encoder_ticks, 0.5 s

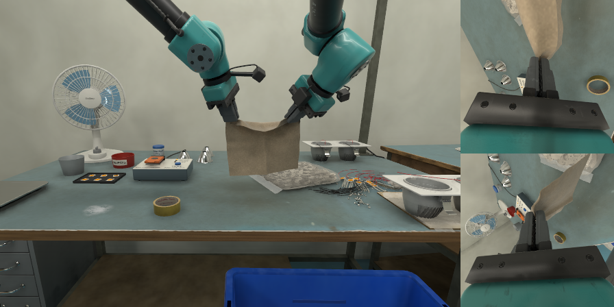R joints -8 60 48 24 54 15, 857 -85 225, 29 65 -70, -24 -66 -71, 2. L joints -19 46 94 -57 28 -21, 768 57 226, 49 -5 -87, -87 -14 -48, 2. Camera 223 -285 277, 82 52 -23, 53 -85 1
1961,2727,2593,2318,2662,2216,2,1834,2566,3112,1403,2371,1811,2

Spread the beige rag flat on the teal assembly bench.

1958,2729,2584,2308,2664,2232,0,1835,2565,3109,1398,2372,1816,2
